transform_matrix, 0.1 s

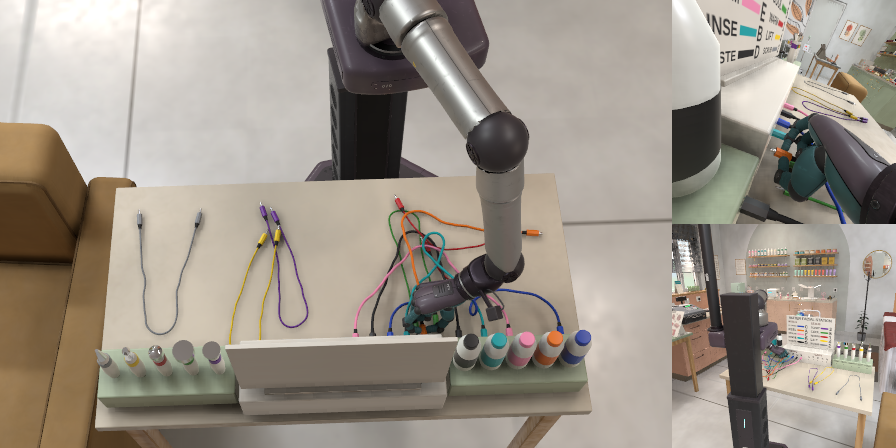R 529 -37 829, 30 -28 -91, -23 -95 22, 2, tips 17 35 106, 20 57 108, 6 45 62, -11 43 55, -22 42 50. Base. Camera 1097 -319 2581, -44 8 -90, 22 98 -1
matrix: 0.928 -0.226 0.298 0.529 -0.140 -0.949 -0.283 -0.037 0.346 0.221 -0.912 0.829; gripper: 0.002; thumb: 0.017 0.035 0.106; index: 0.020 0.057 0.108; middle: 0.006 0.045 0.062; ring: -0.011 0.043 0.055; little: -0.022 0.042 0.050
base: 0.000 0.000 0.000

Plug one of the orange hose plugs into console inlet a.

matrix: 0.928 -0.227 0.295 0.536 -0.143 -0.949 -0.282 -0.038 0.344 0.220 -0.913 0.829; gripper: 0.000; thumb: 0.019 0.045 0.101; index: 0.021 0.047 0.102; middle: 0.006 0.045 0.063; ring: -0.011 0.043 0.056; little: -0.022 0.041 0.051
